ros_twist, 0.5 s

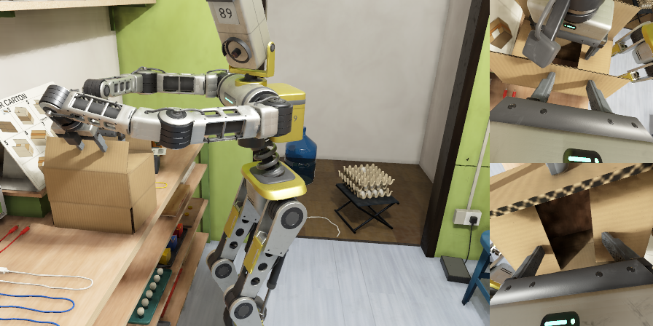R 509 -43 203, 0 0 -100, 86 -50 1, 110. L 540 54 272, -30 -55 -78, -87 50 -1, 60. Base. Camera 510 1222 675, -32 -87 -38, -94 34 1

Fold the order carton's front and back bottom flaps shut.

right_twist: {linear: {x: 0.000, y: 0.000, z: 0.000}, angular: {x: 0.00, y: 0.00, z: 0.00}}
right_gripper: {position: 0.110}
left_twist: {linear: {x: -0.009, y: -0.014, z: -0.019}, angular: {x: -0.08, y: 0.05, z: 0.00}}
left_gripper: {position: 0.060}
cmd_vel: {linear: {x: 0.000, y: 0.000}, angular: {z: 0.000}}
